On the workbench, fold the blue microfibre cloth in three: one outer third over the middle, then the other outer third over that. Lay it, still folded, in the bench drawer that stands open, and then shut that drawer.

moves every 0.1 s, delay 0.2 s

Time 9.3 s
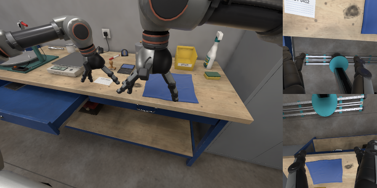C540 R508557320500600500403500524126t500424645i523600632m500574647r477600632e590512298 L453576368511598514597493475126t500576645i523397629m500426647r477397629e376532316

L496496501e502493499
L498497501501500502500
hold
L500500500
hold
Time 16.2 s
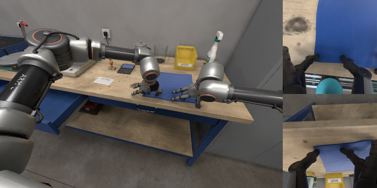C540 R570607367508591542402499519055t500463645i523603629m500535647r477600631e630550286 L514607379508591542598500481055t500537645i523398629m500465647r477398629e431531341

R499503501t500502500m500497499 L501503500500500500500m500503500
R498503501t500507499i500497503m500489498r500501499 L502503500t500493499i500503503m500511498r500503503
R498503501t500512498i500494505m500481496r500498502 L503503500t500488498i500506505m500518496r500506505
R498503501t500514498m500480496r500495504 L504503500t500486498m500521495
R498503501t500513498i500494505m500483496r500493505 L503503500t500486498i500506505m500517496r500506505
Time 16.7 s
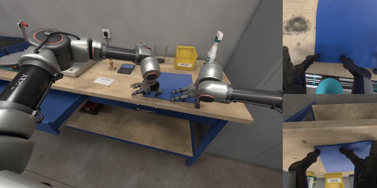C540 R570607367508590542402500519047t500466644i523602630m500531646r477599632e630550287 L514607378508591542598500481048t500535645i523398630m500470646r477398630e432531341

R497502501t500512498i500494505m500487497r500493505 L502503500t500486497i500506505m500512497r500506505
R497502501t500511498i500494505m500490498r500494504 L502503501t500487497i500507505m500509498r500507505
R497503502t500509498i500493505m500492498r500493504 L502502501t500489498i500507505m500508499r500507505
R497503502t500508499m500493499r500494504 L502502500t500491499m500506499
R497503501t500507499m500494499r500494503 L503503500t500492499i500505503m500506499r500505503
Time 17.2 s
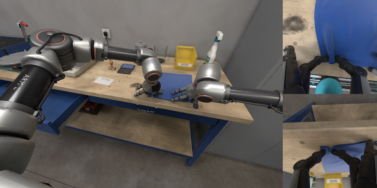C540 R568607368508591542402500519011t500481642i523595636m500510641r477591638e629550288 L516607378508591541598500481013t500521642i523407637m500490641r477407637e433531341

R498503501t500506499i500495504m500494499r500495503 L503503500t500492499i500503502m500506499r500504503
R498503501t500507499i500494504m500493498 L502504500t500492498m500507498
R497504501i500495503m500492498r500497501 L503504500t500492498i500502501m500508497r500504502
R497504502t500508498i500497502m500492497 L503503500i500501500m500509497r500502501
R497504502t500509497m500491496 L504503501
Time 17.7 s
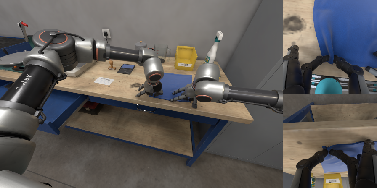C540 R567607368507591542402499519001t500487642i523591639m500506642r477582644e628550289 L517607378508591542598500481003t500514642i523413641m500493642r477410639e435531342

R497504502m500490496r500497501 L504504501t500492498i500502501m500510497r500505503
R497504502 L503504500i500504502m500511496
R497504502t500509497 L503504500
R497504501 L504504500t500492497m500512495
Rm500489495 Li500503501
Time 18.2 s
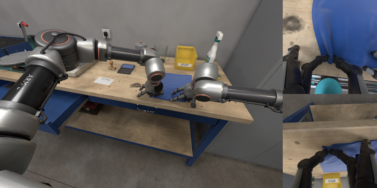C540 R565607368507591542402498519001t500487643i523589640m500506643r477578645e627550290 L519607378508591542598501481003t500512643i523417643m500492643r477411640e436531342

Rt500510496 L502504501
Li500503501
Li500502501
hold
Rt500509497m500490496 Lt500494498m500511496
R499498496t500506498m500494498 L499497496t500496499m500507498
R496490489t500504499m500496500 L497490489t500498500m500504500
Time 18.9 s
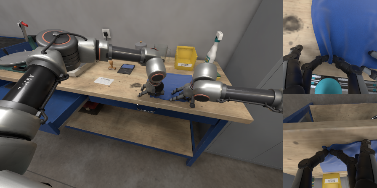C540 R565607368507591542402499519000t500488643i523589640m500506643r477578645e627550290 L519607378507591542598501481003t500512643i523422645m500492643r477412640e437531342

R494487480t500503499m500498500 L494488481t500499500m500502500r500503502
R491490472500501499500i500503498m500499500r500502499 L491489474500501500500t500500501i500496498m500500501r500500499
R490494468500502499500i500504497m500499500r500505498 L489493471500502500500t500499500i500492496r500497498
R490497469499502499500t500502500i500506496m500499500r500507497 L488497472499502500500i500491495m500501500r500496497
R490499469499502499500t500501500i500506496m500499500r500508496 L488499472499502500500i500492495r500496497
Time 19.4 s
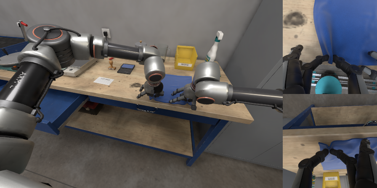C540 R562603360508590542402500520001t500488644i523587641m500507645r477578645e628548288 L517603369508591542598500480005t500514644i523422645m500491645r477416643e433527340

R490499469499502499500i500507495r500507496e502494498 L489498472i500494496r500496498
R490498470499502500500i500505496m500499500r500506496e500493499 L489497473500502500500i500495497m500501500r500496498
R492498473i500504497r500505497 L490497475499502500500i500496498r500497498
R496493489495501501500r500504497 L494493490495501501500i500497498r500498498e494495497
R502487507490501502500r500504498 L500487508490500503500i500498499r500498498
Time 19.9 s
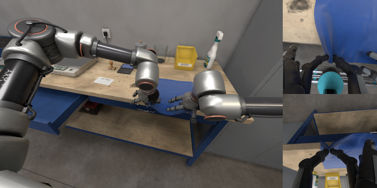C540 R557601342511590541403501523002t500488644i523594637m500508645r477588640e630545286 L510601353510590541597500476006t500514644i523411639m500491645r477409639e426524338

R506483518486501503500i500503498r500503498 L503483519486500504500i500498499
R507481522484500504500 L504482523484500504500i500498499r500498499
R507484522484500504500r500501499 L504485523484500504500
R507489522485500504500 L504490523485500504500r500499499
R508494522485501504500 L504495523485500504500
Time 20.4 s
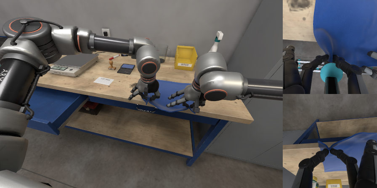C540 R558594345507597523403502524002t500488644i523596635m500508645r477593637e627540287 L510594356506597523597500476006t500514644i523406636m500491646r477407636e425524338

R508498522484501503500 L504498523485500504500i500499499
R508501523485500503500 L504501524485500503500
R508502523486500504500 L504504524485500503500r500499500
R509505523487501503500 L503507525487500503500
R510510525489501502500i500502498 L503510526489500503500
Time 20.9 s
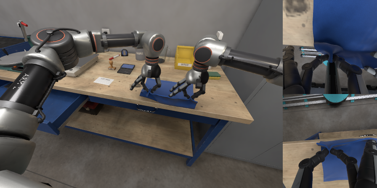C540 R562591356500600493403502524002t500488644i523596635m500508645r477594636e617540295 L512591369498600493597500476006t500514644i523406636m500490646r477406636e436531341

R511514525491500502500 L503514527492500503500
R512517525493500501500 L502517527494500502500r500499499
R511517521495500501500t500501500 L501517524495500502500
R508513516497500500500t500502501i500508493m500499501r500508493 L501513518497500502500
Rt500503501m500498501 L501506508r500501500
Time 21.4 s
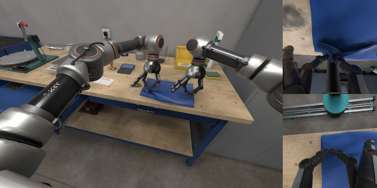C540 R568598370494595470403501524000t500489644i523594636m500507645r477594636e596547306 L513598384494595470597499475006t500514644i523405635m500490646r477405635e462546341

R501501502t500503501 L500501502
Rm500499500
Rt500502499i500503498m500497499r500500501
Rt500503499i500501499m500496499
R500500500500500500500r500497503
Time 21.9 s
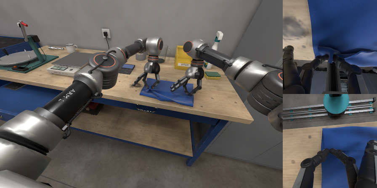C540 R569600373494595469403502524000t500491645i523599632m500507647r477602629e593548308 L513600387492595469597500475006t500514644i523405635m500490646r477406635e467548340

Ri500499501r500496503
R502499500t500499499m500499499 L498499501t500501500i500499500m500498500r500499500
R507499502500500501500t500488500i500501499m500511500r500501499 L495499504t500510501i500496497m500489501r500496498
R509499502501500502500t500476500i500502498m500525500r500504497 L493499506t500520501i500494495m500478501r500494496
R509500501t500474500i500503497m500528500r500504497 L493500505501500500500t500521501i500495495m500477501r500494495
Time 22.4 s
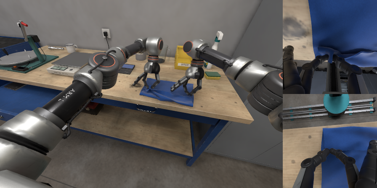C540 R569600373494595469403502524000t500491645i523600632m500506647r477598633e593548308 L513600388492595469597500475006t500514644i523405635m500490646r477405635e467548340

R508500500501501500500 L494500504502500500500t500516500i500494494
R507500500502500499500 L494500504i500495495
R507500500 L493500504501500500500r500498498
R508500500501500500500 L493500504502500500500i500498498
R507496504503500499500 L496496506504500499500
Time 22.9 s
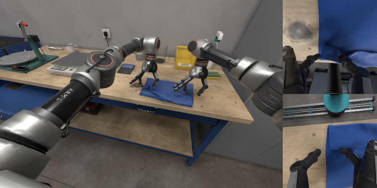C540 R574600374493595471403500524051t500465645i523599632m500534647r477603629e596548307 L509600390492595471597500475052t500535645i523402633m500466647r477399631e465548340

R506490510507500498500t500499500 L500489511506500498500
R505486518510500497500 L503485518509500497500i500498498r500497497
R504485525512500497500 L507486525512500497500
R501491528513500497500 L508491527514500497500i500497497
R499499526514500496500 L509498523515500496500i500496496
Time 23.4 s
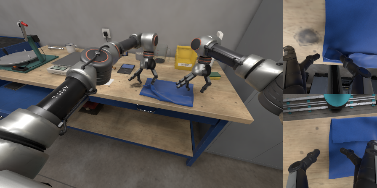C540 R578596379495598480403500524054t500463645i523599632m500535647r477603629e598545306 L508596396495598480597500475054t500537645i523404635m500465647r477399631e462544341

R497504526515500496500e504499497 L509504522515500496500i500495496
R495507528516500496500 L510507525515500496500
R495509531516500496500 L512509527516500496500
R495511532516500497500 L513510528516500496500i500496496
R495510529514500497500 L511510525514500496500i500496496
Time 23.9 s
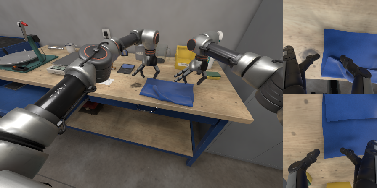C540 R577595394502600507403501525055t500463645i523599632m500535647r477603629e595544307 L513595410502600507597500475054t500537645i523403634m500465647r477399631e462542341

R496508523512500497500 L509508520511500497500
R497504515508500498500 L506505513508500498500i500497498
R498502507504499499500 L504502505
L501500501i500496496
Li500498498
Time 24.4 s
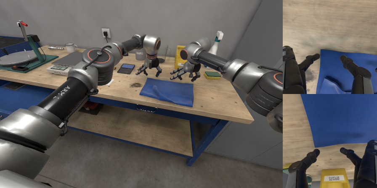C540 R575599408507596528403500525055t500463645i523599632m500535647r477603629e592548308 L518599422507596529597501475054t500537645i523401632m500465647r477399631e463545340

hold
R501503499 L501503499
R502509497 L503509498
R502513496500501500500 L505513497500499499500
R503514497 L506514496
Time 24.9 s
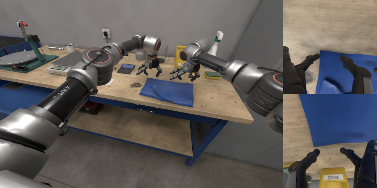C540 R575600409508595530403500524055t500463645i523599632m500535647r477603629e592549308 L519600423507595530597500475054t500537645i523398629m500465647r477399631e463545341

R502512497 L505513497
R502510496e507502498 L504511497
R502508497e506500497 L502507497
L501504498
L501504500500500500500
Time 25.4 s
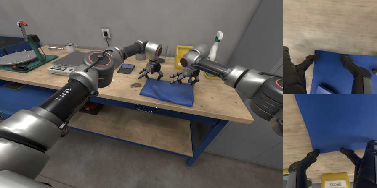C540 R576607407508595530403500525055t500463645i523599632m500535646r477603629e596552307 L522606421508595530597500476055t500537645i523398629m500465647r477399631e463547341

hold
Lt500501500
hold
Rt500499500 L500504501499501500500
R500503501t500504500m500496500 L501504501t500499500r500498498
R499504501t500505499i500502498m500493499r500499501 L502504501t500495499i500501501m500508499r500499499
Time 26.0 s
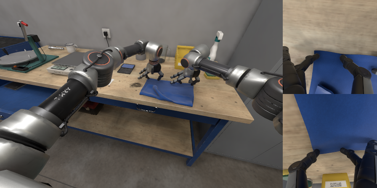C540 R576606407508595530403500525055t500463645i523599632m500536646r477603629e597551307 L522606421508595531597500476055t500536645i523398629m500464647r477399631e462547341

R498504502t500510498i500499500m500485497r500496503 L503504500t500490498i500506505m500516497r500502502
R497503502t500514497i500496503m500479495r500493506 L504504500t500486497m500522495r500505504
R497503502t500514498i500495504m500481496r500494505 L503503501t500486498i500506505m500518496r500507505
R498503501t500512498i500496503m500485497r500494505 L502503501t500486498i500506505m500513497r500507505
R498503501t500511498i500497502m500490498r500494505 L502503500t500488498i500507505m500509498r500507505
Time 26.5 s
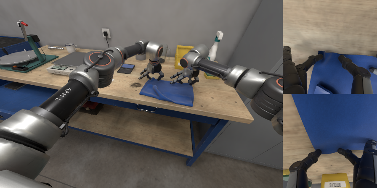C540 R575606407508595530403500525031t500473643i523594636m500521643r477598633e596551307 L523606420508595530597499475030t500529643i523402633m500480643r477403634e464548341

R497503501t500510499i500497502m500492499r500493505 L502503500t500489498i500507505m500508498r500507504
R497503501t500509499m500493499 L501503500t500490498i500507504m500507499r500507504
R497504502t500508499m500493499 L501503500t500492499i500507504m500506499r500505503
R497504502t500508499i500499501m500492498r500497502 L502503500t500493499i500506503m500506499r500507504
R496503502t500508498m500491497 L502504500t500492499i500506503m500506499
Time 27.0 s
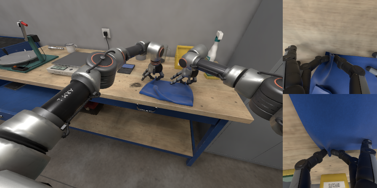C540 R574607407507595530403499525008t500484642i523590639m500510642r477590640e595552308 L524607420508595530597499475005t500515642i523412640m500493641r477413641e465548341

R496504502t500509498m500491497 L502505501i500506503m500507498r500505503
R497504501t500508498m500492498 L503504500t500492498i500505503m500508497
R497503501m500491497 L503505500t500492498i500504502m500510497
R497504502t500508497 L504505500
R497504502t500509497m500490496 L504505500t500492497r500503501
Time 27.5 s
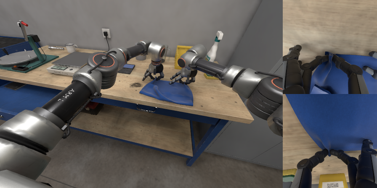C540 R573606408507595530403500525002t500487643i523590639m500507642r477587641e594552308 L526606420508595530597500475003t500512643i523420645m500492642r477415642e467548340

R497505502 L504505501m500512496
R497505502 L503505501t500492497r500503501
Rt500510497m500489496 L502505500r500505503
Lt500491497r500506503
Rt500510496 L501505501
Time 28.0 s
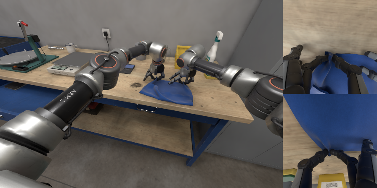C540 R571606408507595530403500525002t500488643i523590639m500507643r477587641e593552309 L527606420508595530597500475002t500512643i523422645m500492643r477416642e468549340

R499505502t500511496m500488495 Lm500513495r500504502
L501505501499500500500r500504502
Lt500491496
Lr500504502
hold
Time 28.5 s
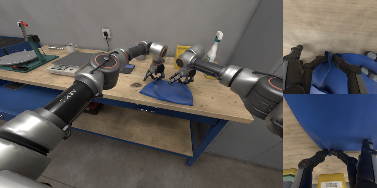C540 R571606408508595530403500525001t500488644i523590640m500507643r477587641e592552309 L527606420508595530597500476002t500511643i523422645m500492644r477418643e468549340

hold
hold
hold
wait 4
R497496495500501501500t500509496m500490496 L499496495500502500500t500492497m500511495
R495486488500502501500t500507498m500493498 L496487488499503500500t500494498m500508497
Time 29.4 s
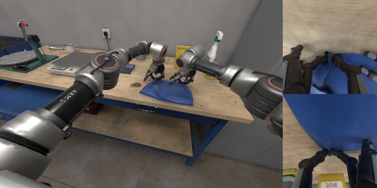C540 R571606408508595530403500525001t500488644i523590640m500507644r477587641e592552309 L527606420508595530597500476002t500511643i523422645m500492644r477418643e469549340

R495478482500503500500t500505498m500496499 L493479483499503500500t500496499m500505499r500503501
R494474477500504499500t500504499m500497500 L492474479500504499500t500497499m500503499r500501500
R493477474503503499500i500501499m500498500r500502499e525483488 L491476478504503498500t500498499i500497498m500503499r500498499
R493481473507501498500t500503499i500503498m500499500r500503498 L490481478507501498500i500494497m500502500r500495497
R493487471509500497500i500504497r500505497 L490486477509500497500t500498500i500492496m500501500r500493496
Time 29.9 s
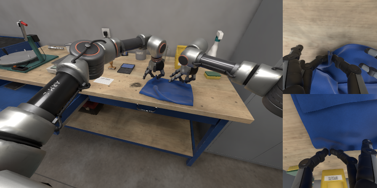C540 R568597399510595531404500530002t500488645i523589640m500508645r477587641e601547305 L524597411510595531595500470003t500512644i523422645m500491645r477422645e456539341

R493491471511500497500i500503498m500499500r500505496 L490490477511500496500t500498500i500492496r500492496
R494495475513500496500i500503497m500499500r500506496 L491494479513500496500i500493496m500501500r500492496
R495499479515500495500t500502499i500504497 L491499482514500495500i500494496r500494497
R496504481516500495500i500505496m500499500r500501499 L492503483515500495500i500495497r500496497
R496507480516500495500r500501499 L491507482516500495500r500496498
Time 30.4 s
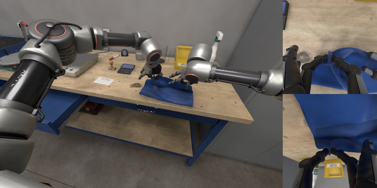C540 R565591384516584551405500530003t500488644i523592638m500509645r477594637e617544296 L519592399516584551595500470005t500512645i523412640m500490646r477412640e436525340

R496510476516500495500e513511491 L490510480516500495500i500497498r500497498
R496512473516500494500i500504497m500499500r500499500 L489511477515499495500e496490495
R495514471515500494500t500501500r500499500 L488513476515499496500i500498499r500496497
R495515470514500495500i500504497 L488514477514500496500
R495514474512500496500 L489513480512500496500i500499499
